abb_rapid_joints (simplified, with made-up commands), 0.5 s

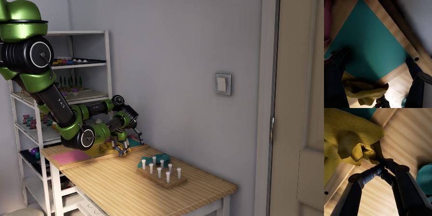R joints -24 24 74 41 -96 71, 568 81 809, 22 15 -96, 67 -74 3, 0, tips 0 6 140, 12 8 150, -12 -7 142. L joints 4 31 63 -147 73 -60, 693 210 810, 0 1 -100, 62 -79 -1, 126, tips 0 73 143, 12 -73 145, -12 -73 145. Torso joints 600. Base. Camera -204 -1303 1383, 59 78 -21, 80 -60 -3
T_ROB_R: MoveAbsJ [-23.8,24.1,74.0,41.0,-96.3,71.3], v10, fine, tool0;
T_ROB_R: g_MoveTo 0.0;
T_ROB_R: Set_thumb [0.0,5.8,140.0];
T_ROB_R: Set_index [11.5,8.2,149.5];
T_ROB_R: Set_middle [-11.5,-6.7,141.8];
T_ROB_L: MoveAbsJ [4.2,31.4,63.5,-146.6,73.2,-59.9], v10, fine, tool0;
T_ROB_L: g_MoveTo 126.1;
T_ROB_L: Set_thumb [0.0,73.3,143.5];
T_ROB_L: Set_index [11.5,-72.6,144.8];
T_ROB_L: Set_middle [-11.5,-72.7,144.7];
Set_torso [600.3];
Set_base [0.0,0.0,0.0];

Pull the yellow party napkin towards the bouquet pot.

T_ROB_R: MoveAbsJ [-23.5,23.2,75.1,40.7,-97.4,72.7], v20, fine, tool0;
T_ROB_R: Set_thumb [0.0,26.4,124.5];
T_ROB_R: Set_index [11.5,-25.3,128.9];
T_ROB_R: Set_middle [-11.5,-22.2,131.1];
T_ROB_L: MoveAbsJ [4.7,31.2,61.0,-145.6,71.3,-62.2], v20, fine, tool0;
T_ROB_L: g_MoveTo 114.7;
T_ROB_L: Set_thumb [0.0,67.6,145.6];
T_ROB_L: Set_index [11.5,-67.0,146.9];
T_ROB_L: Set_middle [-11.5,-67.2,146.8];
Set_torso [599.1];
Set_base [0.0,-0.1,0.0];
